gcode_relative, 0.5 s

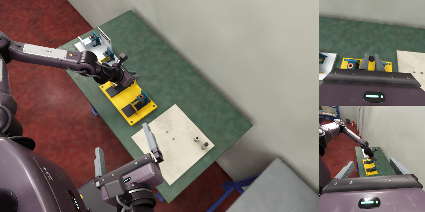R 318 -18 1462, 31 88 -36, 93 -20 30, 110. L 563 347 1070, 70 5 -71, 8 -100 0, 17. Camera 289 -165 1929, 28 33 -90, 81 -59 4

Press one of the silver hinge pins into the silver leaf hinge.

T2 G91 G1 X-18.2 Y74.8 Z-6.1 A0.1 B-0.2 C5.6 S0.0
